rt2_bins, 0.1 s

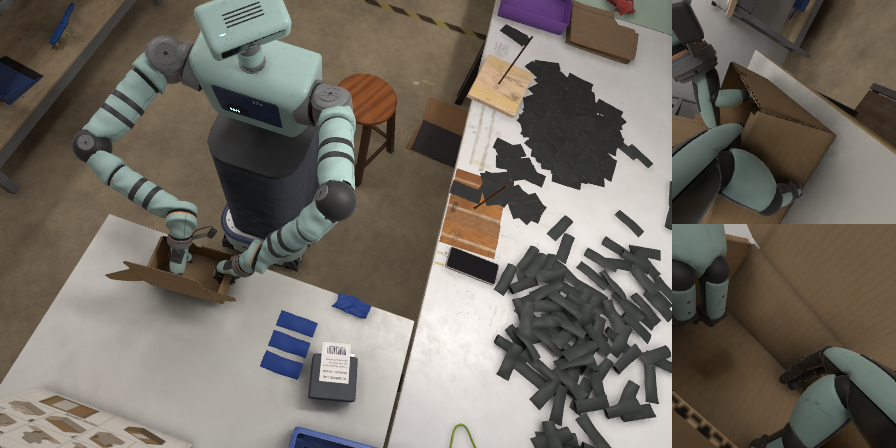R 551 -46 764, 1 0 -100, 100 3 1, 62, tips 11 2 104, 17 75 106, 3 78 105. L 534 83 769, 29 5 -95, -5 100 4, 4, tips 11 -32 103, 16 -48 104, 3 -48 104. Base. Camera 819 379 1992, -42 -4 -91, -30 95 10

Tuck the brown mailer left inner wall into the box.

0 128 132 128 128 128 126 61 128 128 128 128 128 128 128 128 128 129 132 128 128 128 126 255 128 128 128 128 128 128 128 128 128 128 128 128
